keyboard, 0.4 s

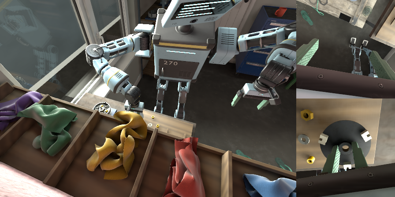R -89 802 534, 0 100 0, -98 0 20, 27. L 477 563 430, 0 100 0, -98 0 18, 110. Base. Camera 1685, -1 76 65, 100 1 0

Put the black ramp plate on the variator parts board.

R> f35 x6
